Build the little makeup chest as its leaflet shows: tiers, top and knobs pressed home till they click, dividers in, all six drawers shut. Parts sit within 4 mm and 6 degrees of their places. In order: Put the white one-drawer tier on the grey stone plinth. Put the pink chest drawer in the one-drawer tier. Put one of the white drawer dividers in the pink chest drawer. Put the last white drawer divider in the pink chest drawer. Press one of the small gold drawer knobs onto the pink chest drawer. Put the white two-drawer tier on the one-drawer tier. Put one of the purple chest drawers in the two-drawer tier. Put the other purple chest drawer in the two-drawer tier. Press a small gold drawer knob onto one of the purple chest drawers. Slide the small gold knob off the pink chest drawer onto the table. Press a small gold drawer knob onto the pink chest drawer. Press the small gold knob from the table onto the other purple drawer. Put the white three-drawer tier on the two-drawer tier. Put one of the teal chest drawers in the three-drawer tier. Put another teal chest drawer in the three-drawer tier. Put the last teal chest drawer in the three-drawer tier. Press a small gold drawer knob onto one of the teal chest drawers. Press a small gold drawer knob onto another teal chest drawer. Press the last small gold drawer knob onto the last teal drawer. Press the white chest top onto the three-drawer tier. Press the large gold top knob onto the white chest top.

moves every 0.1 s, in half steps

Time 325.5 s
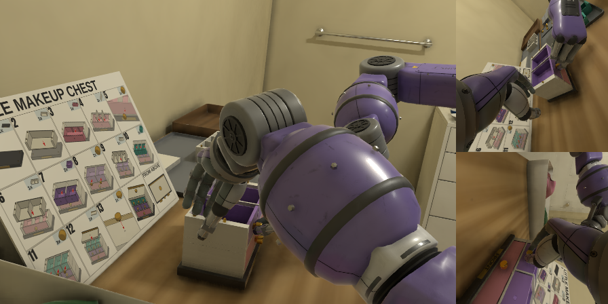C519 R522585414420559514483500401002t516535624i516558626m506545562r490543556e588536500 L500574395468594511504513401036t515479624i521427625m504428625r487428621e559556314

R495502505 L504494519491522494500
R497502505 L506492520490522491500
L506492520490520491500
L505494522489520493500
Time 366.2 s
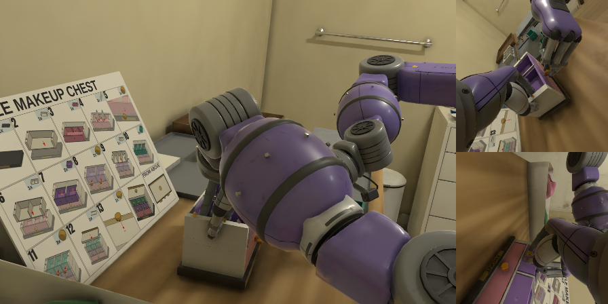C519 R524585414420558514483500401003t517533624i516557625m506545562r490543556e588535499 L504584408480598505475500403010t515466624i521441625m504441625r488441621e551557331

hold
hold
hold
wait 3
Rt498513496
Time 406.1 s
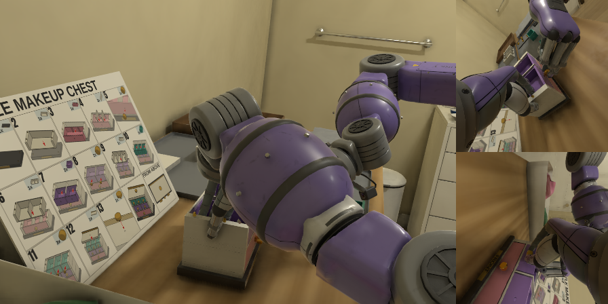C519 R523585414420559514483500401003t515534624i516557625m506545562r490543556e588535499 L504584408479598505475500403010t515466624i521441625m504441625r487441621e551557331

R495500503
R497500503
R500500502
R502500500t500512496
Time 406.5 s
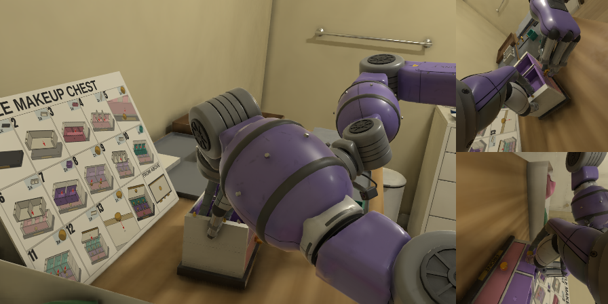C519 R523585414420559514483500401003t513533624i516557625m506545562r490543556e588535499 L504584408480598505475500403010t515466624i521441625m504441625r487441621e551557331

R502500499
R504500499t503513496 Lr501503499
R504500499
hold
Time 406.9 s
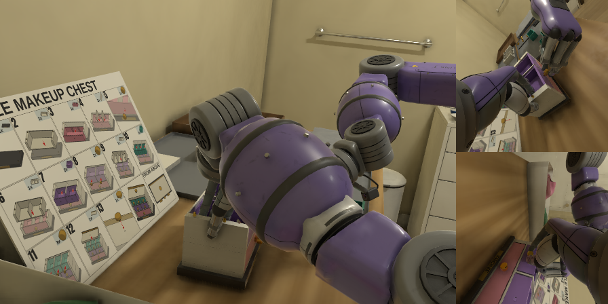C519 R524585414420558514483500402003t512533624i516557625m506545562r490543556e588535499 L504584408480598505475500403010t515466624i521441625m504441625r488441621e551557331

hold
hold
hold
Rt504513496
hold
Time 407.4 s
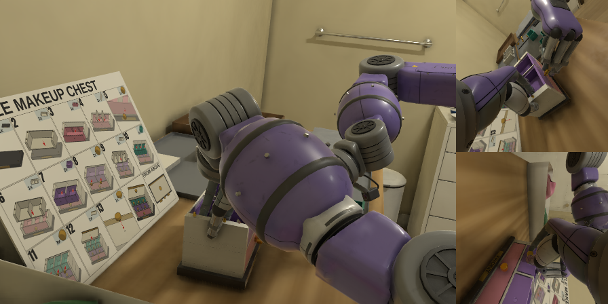C519 R524585414420558514483500401003t513533624i516557625m506545562r490543556e588535499 L504584408480598505475500403010t515466624i521441625m504441625r488441621e551557331

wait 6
Lt501480492
hold
hold
hold
hold
Lt501480493
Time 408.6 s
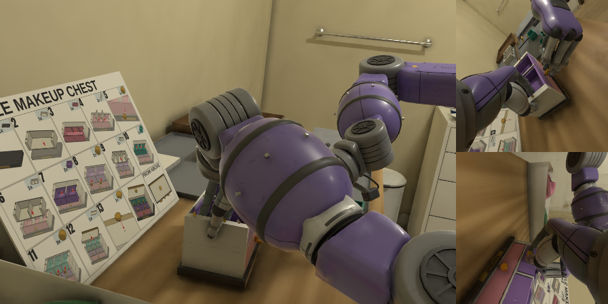C519 R524585414420558514483500401003t514533624i516557625m506545562r490543556e588535499 L504584408480598505475500403010t515466624i521441625m504441625r488441621e551557331

Rt504514496i502488496
hold
hold
hold
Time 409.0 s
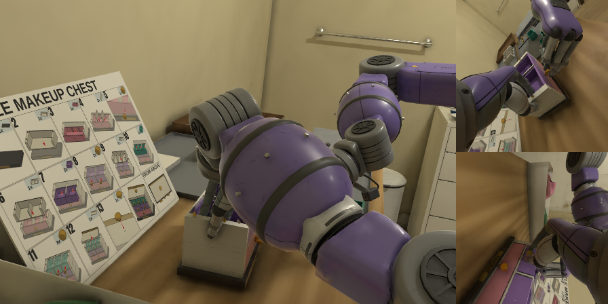C519 R524585414420558514483500401003t516534624i516558626m506545562r490543556e588535499 L504584408480598505475500403010t515466624i521441625m504441625r488441621e551557331

Rt501513496
hold
hold
hold
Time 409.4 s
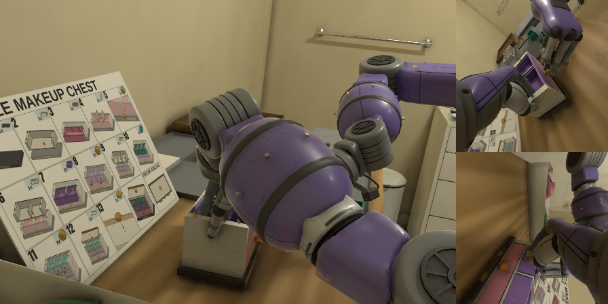C519 R524585414420558514483500401003t516534624i516558626m506545562r490543556e588535499 L504584408480598505475500403010t515466624i521441625m504441625r488441621e551557331

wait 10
Rt500512496i502486495
hold
hold
hold
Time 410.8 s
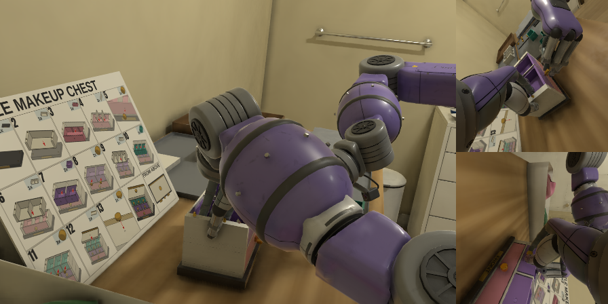C519 R524585414420558514483500401003t515533624i516557626m506545562r490543556e588535499 L504584408480598505475500403010t515466624i521441625m504441625r488441621e551557331

hold
hold
hold
hold
hold
Lt502480492
hold
hold
hold
hold
hold
hold
hold
hold
hold
hold
hold
hold
hold
hold
hold
hold
hold
hold
hold
hold
hold
hold
hold
hold
hold
hold
hold
hold
hold
hold
hold
hold
Lr500502499
hold
Lt501481493i500506498
hold
hold
hold
hold
hold
hold
hold
hold
hold
hold
hold
hold
hold
hold
hold
hold
hold
hold
hold
hold
Lm501506497
hold
hold
hold
hold
hold
Lm500506497
hold
hold
hold
hold
hold
hold
hold
hold
hold
hold
hold
hold
hold
hold
hold
hold
Li499506498
hold
Lt502480492
Lt502480492
Lt502480493
hold
hold
hold
hold
hold
hold
hold
hold
hold
hold
hold
hold
hold
hold
hold
hold
hold
hold
hold
hold
hold
hold
hold
hold
hold
Lm500506498
hold
hold
hold
hold
hold
hold
hold
hold
hold
Lt501480492
hold
hold
Li500506498
hold
hold
hold
hold
hold
hold
hold
hold
Lm500506497
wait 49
R500500502501498502500
R500500502501498504500 Lt501482494m500505498r500502500
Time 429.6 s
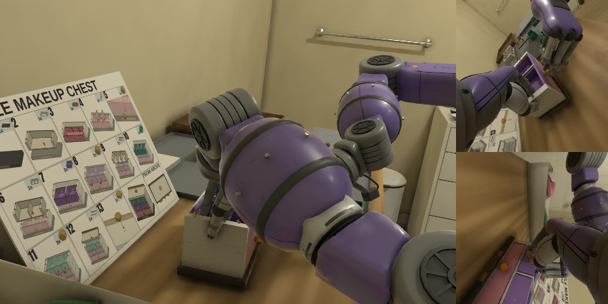C519 R524585414420558514483500401003t515533624i516557626m506545562r490543556e588536499 L504584408480598505475500403010t515466624i521441625m504441625r488441621e551557331

R501502502501498506500t501514496i503485495 Lt501483494i500505499r500501500
R502502500501498506500 Lt501484494
R500500500502498509500 Li500504499r500502499
R500500502502496509500 Lt501485494
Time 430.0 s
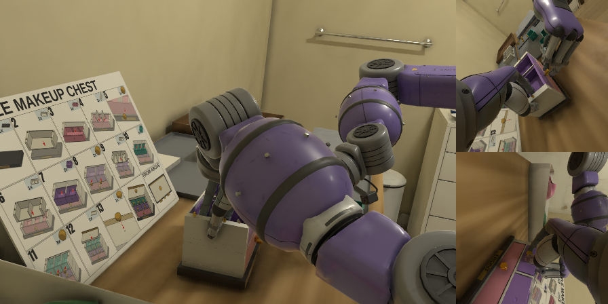C519 R524585414417554513485500401003t515533624i517557626m506545562r490543556e589538500 L504584408480598505475500403010t515466624i522441625m504441625r488441621e551557331

R501502502500496508500 Lt501485495m501504498
R502502500500496508500
R502502500500498508500 Lr500501500
R502502500503498507500
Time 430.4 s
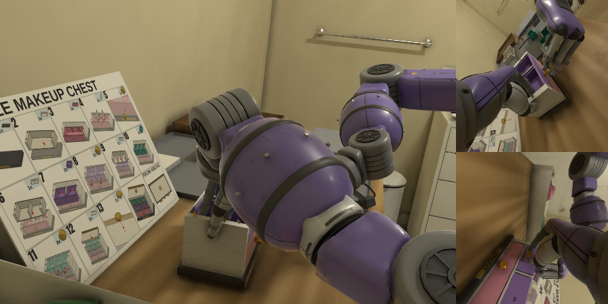C519 R524585414413548511487500401003t515533624i517557626m506545562r490543556e591541501 L504584408480598505475500403011t515467624i522441625m504441625r487441621e551557331

R500502502501498506500
R500500502501498504500 Lr500502499
hold
R500500500t503515495i501486494
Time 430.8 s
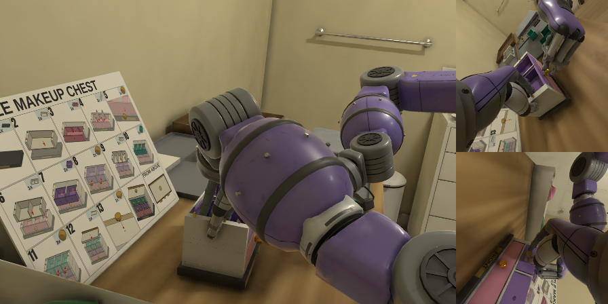C519 R524585414412546510489501401003t515533624i517557626m506545562r490543556e591542502 L504584408480598505475500403011t515467624i522441625m504441625r487441621e551557331

Lr500501500
Lt501485495
hold
Lr500502499
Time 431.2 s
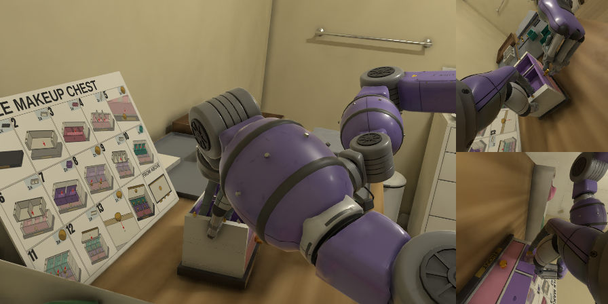C519 R524585414412546510489501401003t516533624i516557625m506545562r490543556e591542501 L504584408480598505475500403011t515467624i522441625m504441625r488441622e551557331

hold
hold
hold
hold
hold
Lm500504499
hold
hold
hold
hold
Lm500504498
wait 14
Lr501502500
hold
Li499504498
hold
Rt501514495 Lr500503499
hold
hold
hold
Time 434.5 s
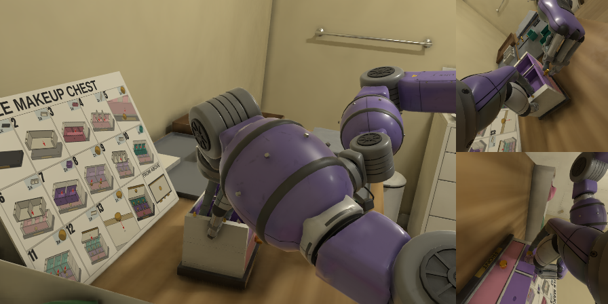C519 R524585414412546510489501401003t515533624i516557625m506545562r490543556e591542501 L504584408480598505475500403011t515467624i521441625m504441625r488442621e551557331

Li500504499
hold
hold
hold
hold
hold
hold
hold
hold
hold
hold
hold
hold
hold
hold
hold
hold
Lt500486496
hold
Lt500486495m500503499
hold
hold
hold
hold
hold
hold
hold
hold
Lr500503499
hold
hold
hold
hold
Lr501504499
hold
hold
hold
Lr500504498
hold
Lt501486496
Lr501503499
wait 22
Rt501515495i502487495
hold
hold
hold
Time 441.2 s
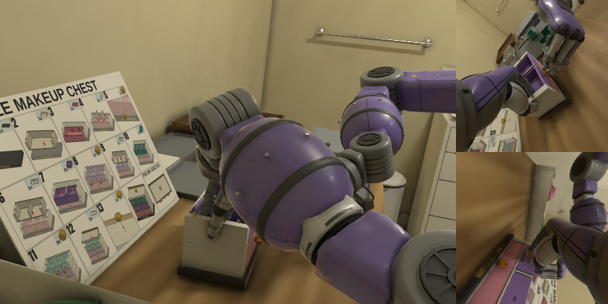C519 R524585414412546510489501401003t515533624i516557625m506545562r490543556e591542501 L504584408480598505475500403011t515467624i521441625m504441625r487442621e551557331

hold
hold
hold
hold
hold
hold
hold
hold
hold
hold
hold
hold
Lr500504498
hold
hold
Rt502515495 Lr500503499
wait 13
Lt501485495
hold
hold
hold
hold
hold
Lm500504498
hold
hold
hold
Rt503515495 Lm500503499
hold
hold
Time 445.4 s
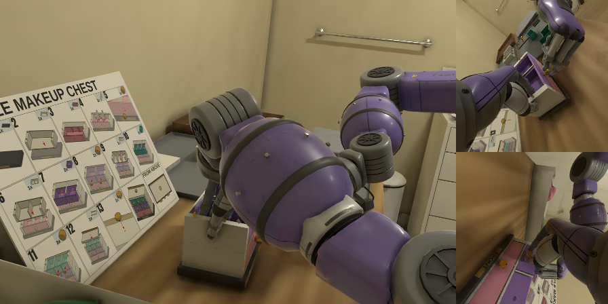C519 R524585414412546510489501401003t516533624i516557625m506545562r490543556e591542501 L504584408480598505475500403011t515467624i521441625m503441625r487441621e551557331

hold
hold
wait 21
Rt501515495
hold
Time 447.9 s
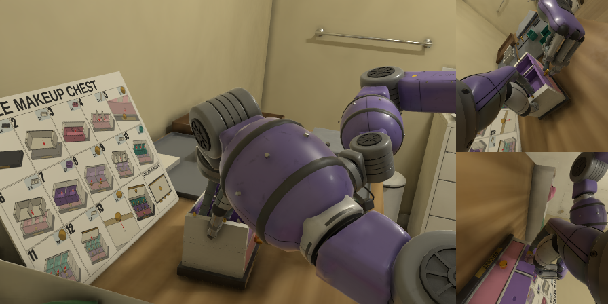C519 R524585414412546510489501401003t516533624i516557625m506545562r490543556e591542501 L504584408480598505475500403011t515467624i521441625m503441625r487441621e551557331

Lr501504498
hold
hold
Lr500503499
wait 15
Lm501504498
hold
hold
hold
hold
hold
hold
hold
hold
hold
hold
hold
Lm500503499
R500502498
R499502498
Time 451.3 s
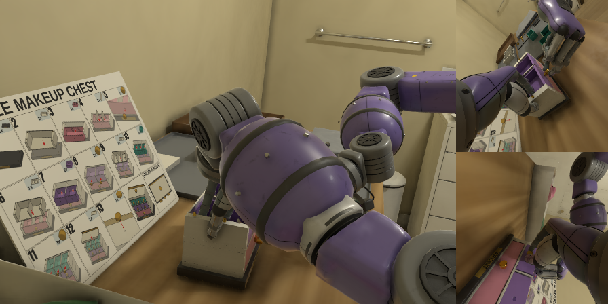C519 R524586414412546510489501401003t515533624i516557625m506545562r490543556e591542501 L504584408480598505475500403011t515467624i521441625m504441625r487441621e551557331

hold
R498500501
R498500501
R498500501
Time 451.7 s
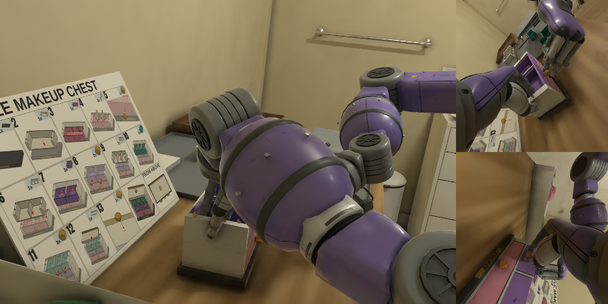C519 R524586414412546510489501401003t515533624i516557625m506545562r490543556e591542501 L504584408480598505475500403011t515467624i521441625m504441625r487441621e551557331

R498500501
hold
hold
R500500500
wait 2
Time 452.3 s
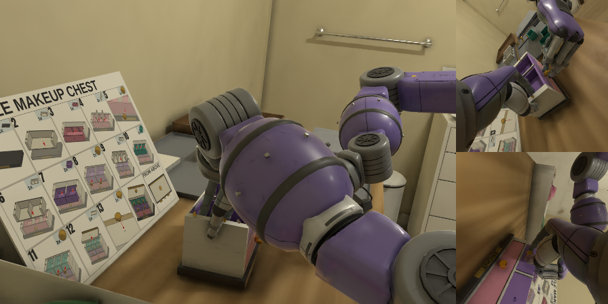C519 R523586414412546510489501401003t515533624i516557625m506545562r490543556e591542501 L504584408480598505475500403011t515467624i521441625m504441625r487441621e551557331

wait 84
R498500501
hold
R498500501
R496500501t501514496
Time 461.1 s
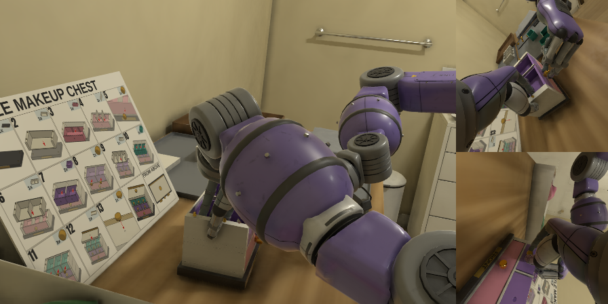C519 R523586414412546510489501401003t515533624i516557625m506545562r490543556e591542501 L504584408480598505475500403011t515467624i521441625m504441625r487441621e551557331

hold
Lt502485495
R498500501
hold
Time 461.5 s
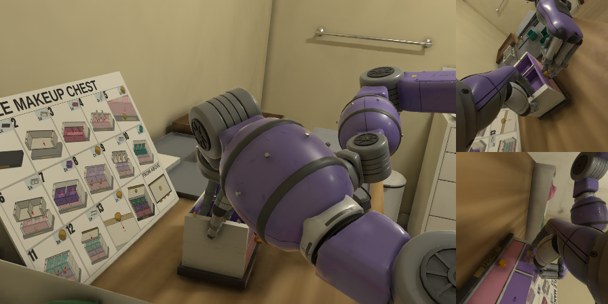C519 R523586414412546511489501401003t515534624i516558625m506545562r490543556e591542501 L504584408480598505475500403011t515467624i521441625m504441625r487441621e551557331

R498500501
hold
hold
Lt501485495
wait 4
R495500503t501520493i504478491m500500501 Lt502478492i500508498m500506498r501505498
Rt501525490i505474488 Lt503474489i500510497m500508497
R493502503t501526489i505473487 Lt503473488i499511496
R491502502 Li499511496
Rm500500499
R491500504 Lt503473489
hold
hold
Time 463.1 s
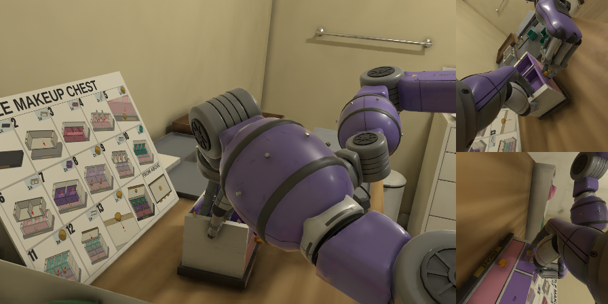C519 R522585414412546510489501401001t516535624i517558626m507545562r490543556e591542501 L504584408480598505475500403010t515466624i521442625m504441625r488441621e551557331

hold
hold
Lm501508496
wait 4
R491502504
R489502504 L502502500
hold
R487502505 L502502499
R485502505 L504502499
Lm500509496
Rt501524490
hold
hold
hold
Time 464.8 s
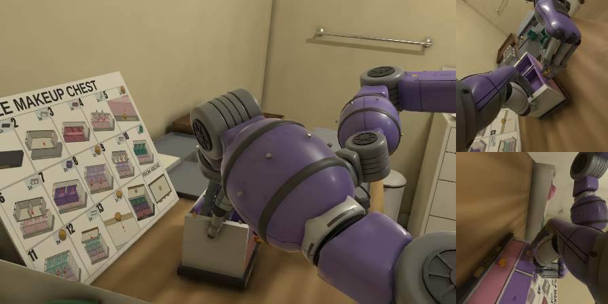C519 R522585414412546510489500401001t516535624i517558626m507545562r490543556e591542501 L504584408479598505475500403010t514466624i520442625m503441625r488441621e551557331

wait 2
Li499512496
Lm501508496
hold
Li500512495
R483502504
R482502506 L504504499
R480502506t502525490
L506504499t505473489i499511496
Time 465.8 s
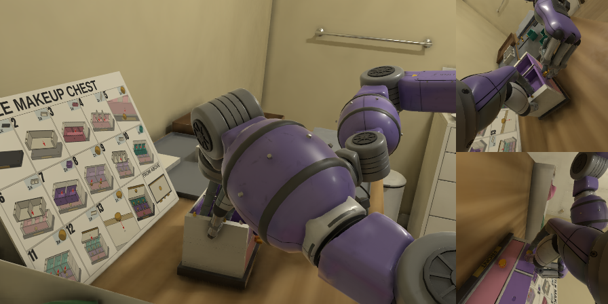C519 R522585414412546510489500401001t517535624i517558626m507545562r490543556e591542501 L504584408479598505475500403010t514466624i521442625m504441625r488441621e551557331

R478502505
L506506499
R478504507
hold
hold
hold
hold
hold
hold
Lr500505498
Lt506473488
hold
hold
hold
Lt507473488i500512495
hold
hold
Li500512496
hold
hold
hold
hold
hold
hold
hold
Lt507473488
hold
hold
Lt508473488
hold
Li499512495
hold
hold
hold
hold
hold
hold
hold
hold
hold
hold
hold
hold
Lt508473488
hold
hold
hold
Lt509473488
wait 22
R482504506 L504504499
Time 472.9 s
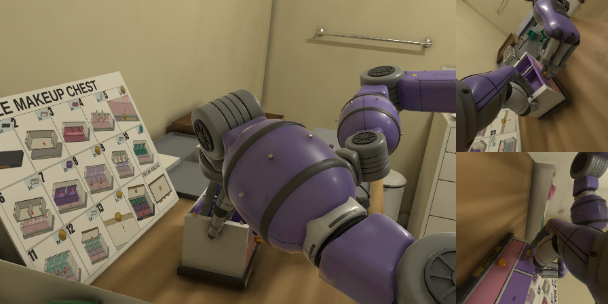C519 R522585414412546510489501401001t517535624i517558626m507545562r490543556e591541501 L504584408479598505475500403010t514466624i521442625m504441625r487441621e552557331

R485504505 L502502500
R489502504
R491502502 L502502500
R496502501 L500500500
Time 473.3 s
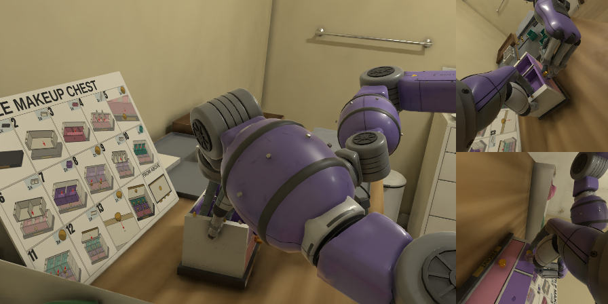C519 R522585414412546510489501401001t517535624i517558626m507545562r490543556e591542501 L504584408479598505475500403010t515466624i521442625m504441625r487442621e551557331

R498502501 L500500502
hold
hold
L500500500
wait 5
Lr501504498
Rt502522491i504476489 Lt507476490i499511496m500507497
Rt501520493i503478491 Lt506478492i499509497m500506498r500503499
Rt501519494i503480492 Lt506479492
Rt502518494i503481492 Lt506480493i500508497m501505498r500502499
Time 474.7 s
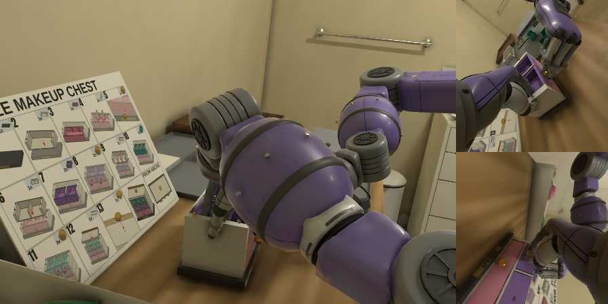C519 R522585414412546510489501401002t516535624i517558626m507545562r490543556e591542501 L504584408480598505475500403010t516466624i521442625m503441625r487441621e551557331

Rt501517494i502481492 Lt506481493r500503499
Ri503482493 Li500507498
Rt501516494 Lt506482494m500505498r500502499
hold
hold
Rt501515495i503483494 Lr501502499
Lt505483494
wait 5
Lr500501500
hold
hold
Lr500502499
hold
hold
Lt504483494
hold
hold
hold
hold
Li499507497
hold
Lr500501500
hold
R498502501
Lr500502499
R500500502
R502500500
hold
R504502501
